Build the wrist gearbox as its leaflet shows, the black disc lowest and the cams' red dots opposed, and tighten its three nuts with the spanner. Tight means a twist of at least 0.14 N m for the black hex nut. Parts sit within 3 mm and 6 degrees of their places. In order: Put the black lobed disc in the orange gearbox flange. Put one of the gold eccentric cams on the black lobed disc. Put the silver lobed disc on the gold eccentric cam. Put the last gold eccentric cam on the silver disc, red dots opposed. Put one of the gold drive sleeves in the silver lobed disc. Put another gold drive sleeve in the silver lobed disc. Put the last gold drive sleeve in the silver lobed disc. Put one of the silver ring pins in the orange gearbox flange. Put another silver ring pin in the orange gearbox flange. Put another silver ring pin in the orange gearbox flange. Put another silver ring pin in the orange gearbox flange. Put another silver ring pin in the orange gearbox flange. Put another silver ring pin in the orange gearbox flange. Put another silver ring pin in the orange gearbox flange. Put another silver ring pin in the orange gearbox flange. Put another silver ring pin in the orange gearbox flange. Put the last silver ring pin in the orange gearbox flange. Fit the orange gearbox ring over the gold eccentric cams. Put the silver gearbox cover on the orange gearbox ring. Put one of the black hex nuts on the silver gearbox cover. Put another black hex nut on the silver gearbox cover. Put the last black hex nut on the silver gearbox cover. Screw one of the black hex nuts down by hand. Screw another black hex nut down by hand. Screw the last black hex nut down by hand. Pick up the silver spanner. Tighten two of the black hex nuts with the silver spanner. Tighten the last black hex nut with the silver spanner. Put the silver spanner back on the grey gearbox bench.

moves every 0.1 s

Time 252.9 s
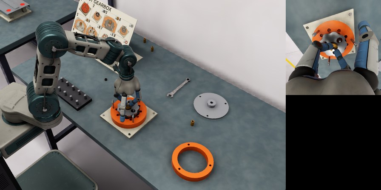C547 R486753481500600500598500478010t500486658i599500655m500515658r403500655e426653460

hold
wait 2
R499497501
R500495500
R501496499
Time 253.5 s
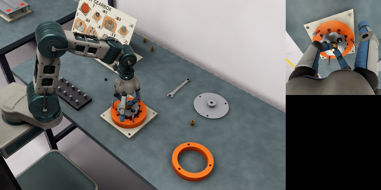C547 R485752481500600500598500478010t500486658i599500655m500515658r403500655e426653459

R502499499
R502501499
hold
hold
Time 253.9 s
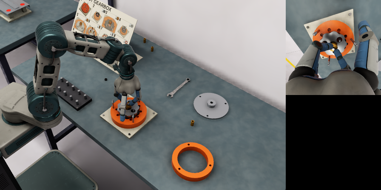C547 R486752481500600500598501479010t500486658i599500655m500515658r403500655e426653459

hold
R501501499
R501504499
R501506499
R501507499
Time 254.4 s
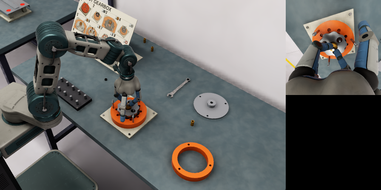C547 R486753481500600501598500479010t500485658i599500655m500514657r403500655e426653460

R501507500
R500508500
R501499499
hold
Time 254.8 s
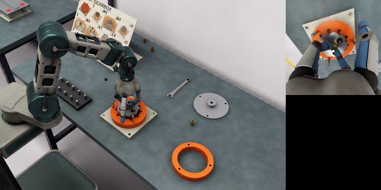C547 R486754481499600501598501478010t500485658i599500655m500514657r403500655e427653460

hold
hold
hold
hold
R500496499
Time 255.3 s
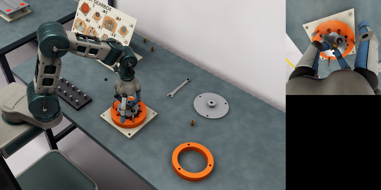C547 R486754481499600501598501479010t500485658i599500655m500514657r403500655e427653460

R500493500499499499500
R499494500499496499500
R499498500500493500500
R499501500500492500500
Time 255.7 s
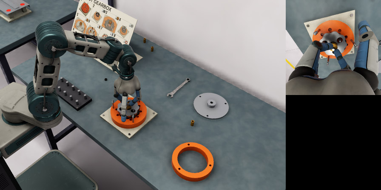C547 R486753481500600500599500485010t500485658i599500655m500515658r403500655e426653460

R499501500500493500500
R499501500500496500500
hold
hold
hold
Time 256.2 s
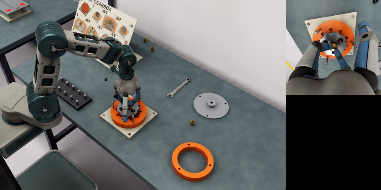C547 R485753481500600500600500490010t500486658i599500655m500515658r403500655e426653459

R499502500
R499504500
R499506500
R500507500
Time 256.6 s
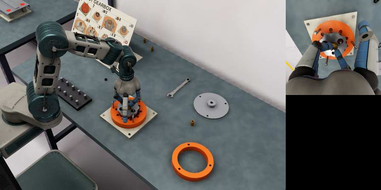C547 R485754481500600500600500490010t500486658i599500655m500515658r403500655e426653460

R501508500
R501506499
hold
R500499500
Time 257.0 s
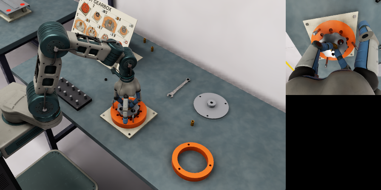C547 R486756481500600500600500490010t500485658i599500655m500515658r403500655e427653460

hold
hold
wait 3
R500495500
R500492500
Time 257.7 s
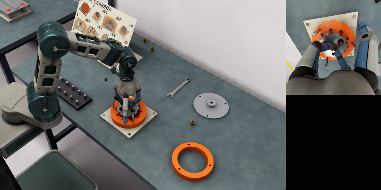C547 R486755481500600500600500490010t500486658i599500655m500515658r403500655e427653460

R501493499
R501496498
hold
hold
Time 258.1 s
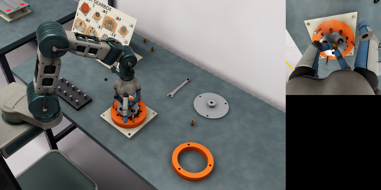C547 R486754480499600500600501491010t500486658i599500655m500514658r403500655e427653460

R501499499
R502502499i498500501
R501504499
R500500500500500500500
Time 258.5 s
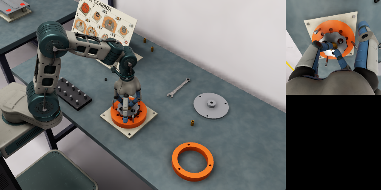C547 R486754480500600500600500490010t500485658i598500656m500514657r403500655e427653460

hold
hold
hold
hold
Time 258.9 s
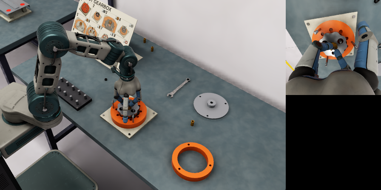C547 R486754480499600500600501491010t500485658i597500656m500514657r403500655e427653460

hold
hold
R499496501
R499493502500501500500
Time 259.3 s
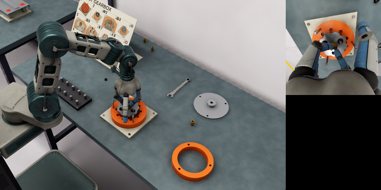C547 R486753481499600500600501490005t500489656i597500656m500513657r403500655e427653460

R499494502500504500500m500481489
R498499501500507500500t500504498i501500500m500489494r499500500
R498502501500508500500t500501500i503500499m500494497r497500499
R498502501500508500500t500498501i506500497m500499499r493500497
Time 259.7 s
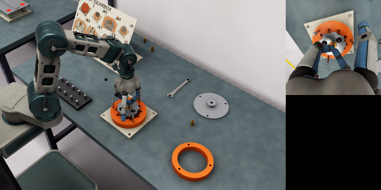C547 R486752481500600500598500482000t500493654i598500656m500508654r402500655e426653460

R498502501500508501500t500499503i526500482m500506503r474500483
R498503500500508501500
R499502500500508500500
R499502500500507500500t500499500m500502501
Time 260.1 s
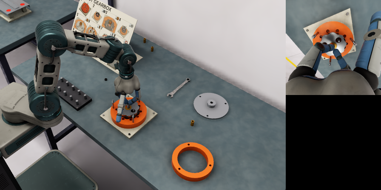C547 R485752481500600500596500471000t500492657i622500640m500511656r379500640e426653460

R499503500500505501500t500503498i499500500m500496498r501500500
Ri495500504r504500503
Ri494500505r506500505
Ri497500503
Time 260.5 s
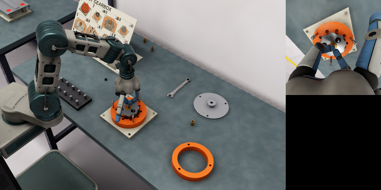C547 R486752481500600501594501466000t500494656i619500642m500511655r381500642e426653461

Ri496500503r504500503
R498503500i495500504r505500504
R498505500
R498507500
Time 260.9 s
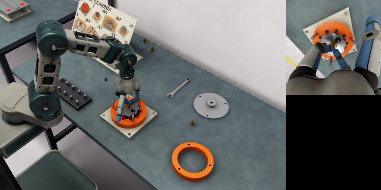C547 R486753482500600501594500466000t500494656i614500646m500510655r386500646e426653461

R500500500500500500500
hold
hold
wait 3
R501500497
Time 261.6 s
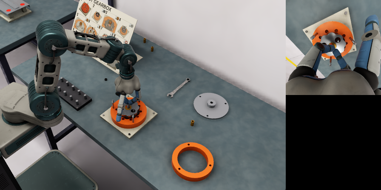C547 R486752482500600501594500466000t500494656i613500647m500510655r387500647e426653461

R503500495
hold
Rt500503498m500499500
Rm500498499
hold
Rt500503499
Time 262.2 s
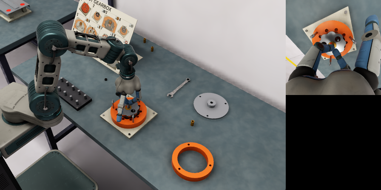C547 R486752481500600501594501467000t500492656i613500647m500509654r387500647e426653460

R501502498
R501504498
R501507498
R501500499
R501499498m500499500
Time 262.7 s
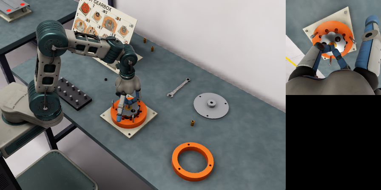C547 R486752481500600501594501467000t500493656i613500647m500508654r387500647e426653461

hold
hold
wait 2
R501501498500498500500
R500500498500495500500
